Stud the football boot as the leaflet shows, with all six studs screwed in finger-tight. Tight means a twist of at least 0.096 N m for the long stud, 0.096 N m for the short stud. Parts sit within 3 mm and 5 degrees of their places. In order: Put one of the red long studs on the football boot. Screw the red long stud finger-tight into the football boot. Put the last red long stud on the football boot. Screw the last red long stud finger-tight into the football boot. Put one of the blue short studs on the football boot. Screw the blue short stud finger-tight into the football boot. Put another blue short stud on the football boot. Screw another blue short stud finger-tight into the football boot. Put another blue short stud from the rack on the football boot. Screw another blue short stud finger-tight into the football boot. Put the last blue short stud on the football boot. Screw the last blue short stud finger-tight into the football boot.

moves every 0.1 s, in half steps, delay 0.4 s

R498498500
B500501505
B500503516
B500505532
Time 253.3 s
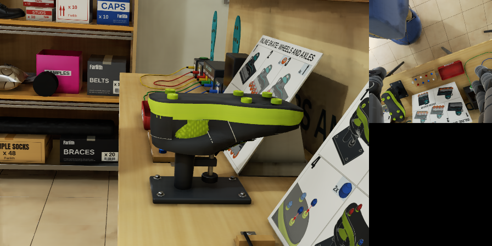C515 R432453552500600500529500596152t500408677i515590678m485590678e389421439

B500507548
B499509560
B499511568
B499512571
B500511570
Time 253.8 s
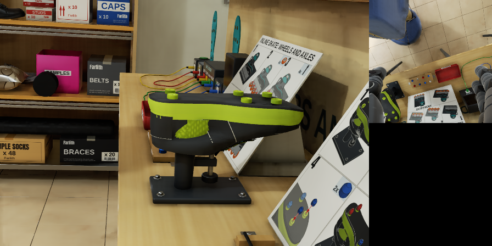C515 R427453558500600500523500597152t500408677i515590678m485590678e391421442

B500510565
B499509556
B499507543
B500505528
hold
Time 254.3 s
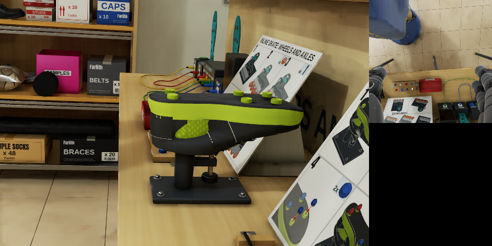C515 R402453580500600500498500600152t500408677i515590678m485590678e396421458

hold
hold
hold
hold
hold
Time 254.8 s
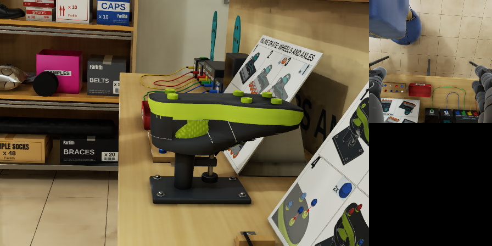C515 R389453588500600500487500599152t500408677i515590678m485590678e397421467

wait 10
R500500500499504502500
R503504499500508504500
R507506499501512507500
R512508499502516510500e516498486
R515514501501522512500
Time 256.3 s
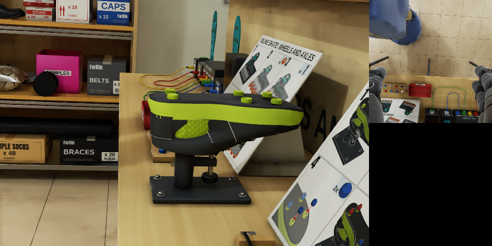C515 R390453588500600500487500599152t500408677i515590678m485590678e397421467

R519518503502528514500e527498482
R525522504501532516500e531498478
R532524503500538518500
R540528504499542520500e541502471
R548534506501546521500
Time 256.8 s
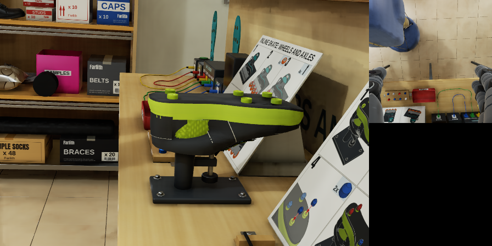C515 R392455588493600501500499600152t500408677i515590678m485590678e401421465

R555538503502550519500
R564546501501552516500
R573552501498556517500
R581560498496558516500
R589568491494560513500e554510458
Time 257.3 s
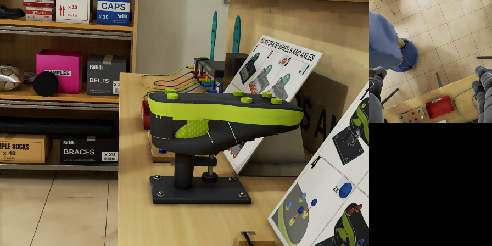C515 R402463590476597505535503594152t500408677i515590678m485590678e412421459

R596574483493562510500
R606586472492566507500e558514455
R610592463488564505500
R605594454487560503500e549516460
R601598445485558499500e549518460
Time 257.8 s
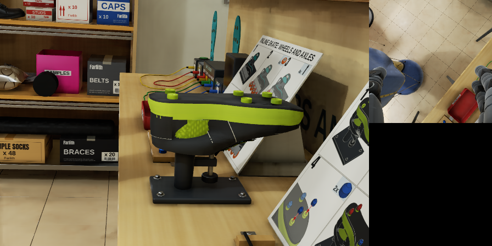C515 R422478590467593517575514565152t500408677i515590678m485590678e426423450

R600598434484556496500e547520463
R596596425483552494500e542520465
R589594419481550493500e540520469
R580590415479546492500e536518473
R571586412478542491500e532518476
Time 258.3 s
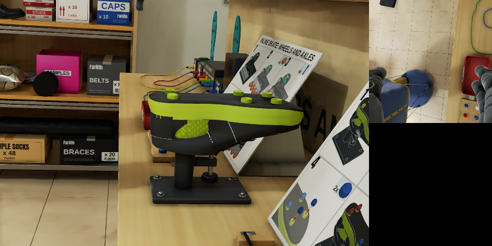C515 R451503580473593525596525512152t500408677i515590678m485590678e442428438

R564578411479538489500e530518479
R554570415480532490500e527516482
R545560419480528490500e523516485
R537552425482524491500e519514489
R529542436484520492500e515512492
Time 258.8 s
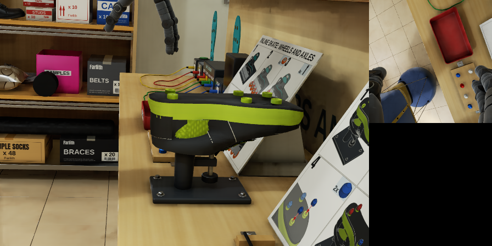C515 R475528558487597518592519466152t500408677i515590678m485590678e455435428

R522532446486516493500e513510496
R516522459487512494500
R509514473491508496500e506504501
R504506487
R502502496
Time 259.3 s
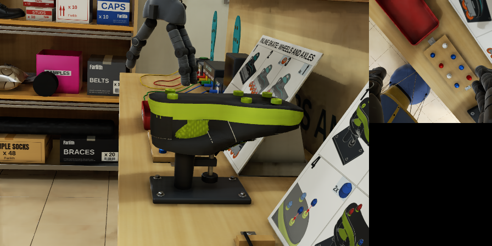C515 R488544537497600506581506441152t500408677i515590678m485590678e462440422

hold
R496498503
hold
hold
hold
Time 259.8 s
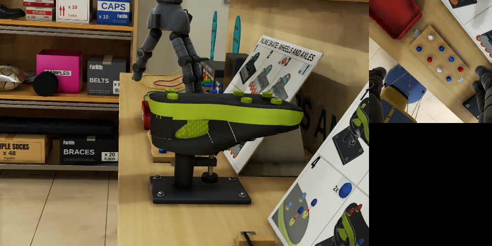C515 R491548529500600500577501436152t500408677i515590678m485590678e463441421

R496496504
hold
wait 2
R496502503t500504500i500496500m500496500
R496506503t500512500i500488500m500488500
R496514503t500512500
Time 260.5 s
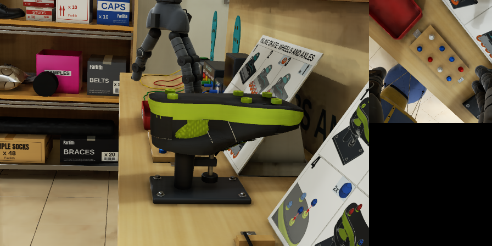C515 R490548530500600500577500436152t500408677i515590678m485590678e463440421

R497522501t500510499i500489499m500489499
R497528501t500508499i500489499m500489499
R496532500t500506500i500489500m500489500
R496536500t500506500i500488500m500488500
R496538500t500506500i500487500m500487500
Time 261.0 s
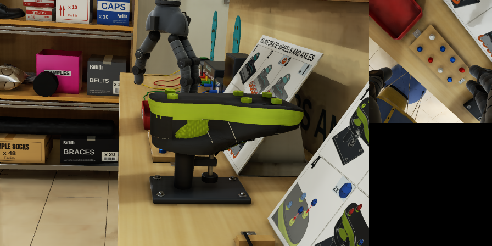C515 R490550530500600500577500436136t500420677i515579678m485579678e464441421

R496538500t500507500i500488500m500488500
R496538500t500508500i500488500m500488500
R496536500t500509500i500488500m500488500
R496532500t500509500i500488500m500488500
R496528500t500509500i500488500m500488500
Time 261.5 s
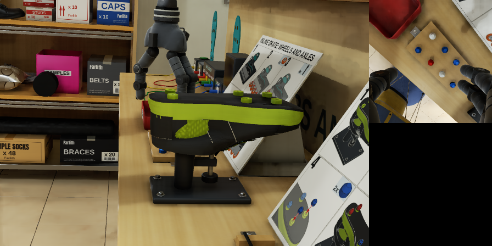C515 R490560530500600500577500436108t500430677i515561678m485561678e469445422

R495522502t500510500i500488500m500488500
R496516503t500510500i500488500m500488500
R497510501t500511500i500488500m500488500
Rt500512500i500488500m500488500
Rt500512500i500495500m500495500
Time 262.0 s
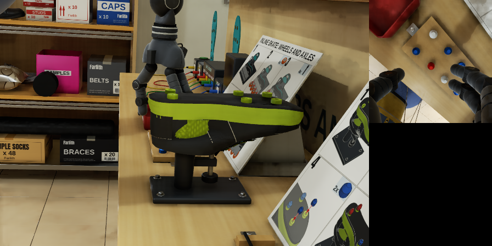C515 R489569529500600500577500436078t500443677i515543678m485543678e474450422

R499498502t500512500i500495500m500495500
Rt500512500
Rt500501500i500499500m500499500
Rt500507498i500492498m500493498
Rt500505500i500499500m500499500
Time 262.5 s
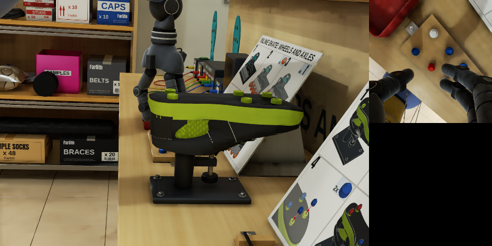C515 R489571529500600500577500436046t500460677i515528678m485528678e475451423

Rt500505500
Rt500500501i500502501
R496502503t500508497i500494498m500494498
R496506503t500501500i500501500m500501500
R498510504
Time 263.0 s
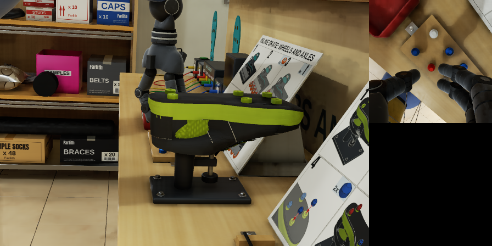C515 R489571529500600500577500436030t500471676i515523677m485524677e475451423

R498510504
R496510503t500499501
R497510501
R497512501
R497512501
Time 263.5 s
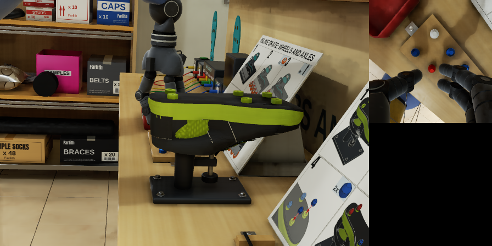C515 R489573530500600500577500436029t500473676i515524678m485525678e476452423

R497512501
R497510501e503504504
R497508501
R496506503
R499506502
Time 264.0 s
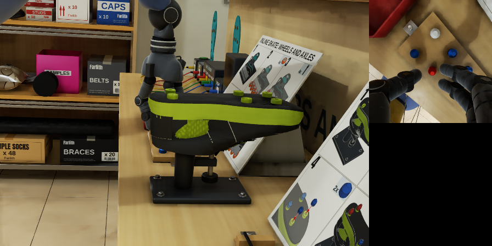C515 R489576530500600500577500436030t500473677i515525678m485525678e477454424

R499504502
R499502502
hold
R499500502
hold
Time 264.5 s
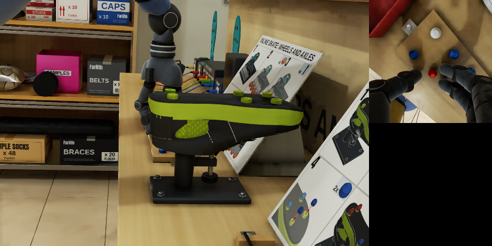C515 R489579530500600500577500436030t500473677i515525678m485525678e478454425

R497500501
R497500501
R497500501
R497500501
R497502501
R499498502
hold
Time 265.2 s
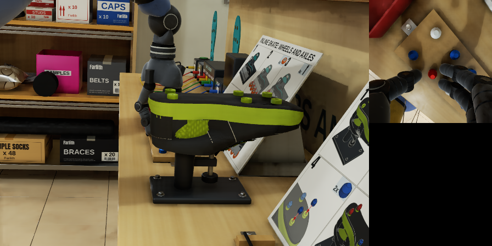C515 R489580530500600500577500436030t500473677i515525678m485525678e478455425

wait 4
Rt500503499i500498500m500498500
Rt500505500i500496500m500496500
Rt500505500
Rt500504500i500496500m500496500
Rt500505500i500496500m500496500
Rt500505500i500496500m500496500
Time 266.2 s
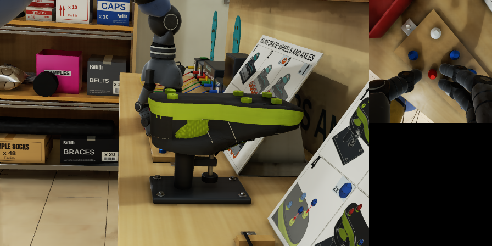C515 R489580530500600500577500436028t500474676i515525678m485525678e478455425

Rt500505500i500496500m500496500
Rt500505500i500496500m500496500
Rt500505500i500496500m500496500
Rt500505500i500496500m500496500
Rt500505500i500496500m500496500
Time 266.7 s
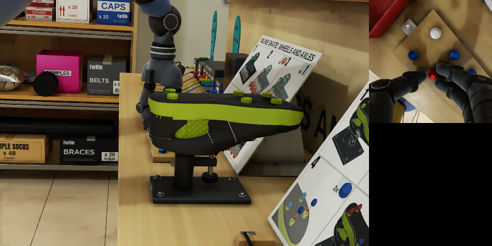C515 R489580530500600500577500436014t500482677i515519678m485519678e478455425

Rt500499500i500496500m500496500
Rt500499500i500495500m500496500
Ri500495500m500495500
Ri500494500m500495500
Rt500503499i500498499m500499499
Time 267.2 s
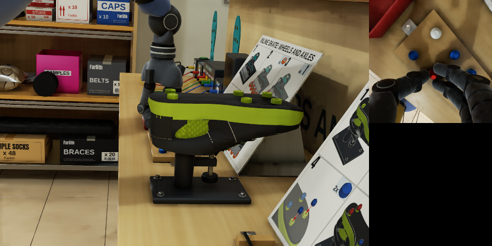C515 R489580530500600500577500436004t500488677i515514678m485513678e478455425

Rt500506498i500497498m500498498
Rt500509496i500495497m500496497
Rm500496498
hold
Rm500496499
hold
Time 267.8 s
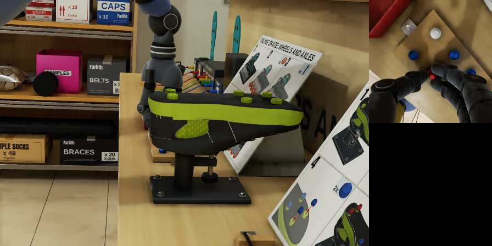C515 R489580530500600500577500436002t500486677i515511678m485510678e478455425

R498498499
hold
hold
R499498502
R499496502
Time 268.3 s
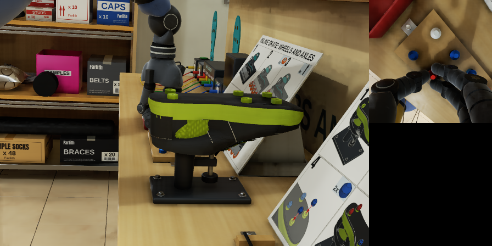C515 R489580530500600500577500436000t500487676i515510678m485509677e478455425

R497492501
R497490501
R497490501
R499490502
R499488502
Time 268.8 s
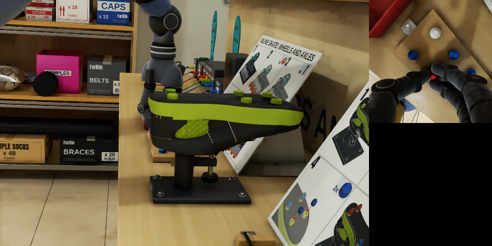C515 R489579530500600500577500436000t500488676i515510678m485509677e478455425

R499486502
R497484501
R497484501
R497486501
R499486502
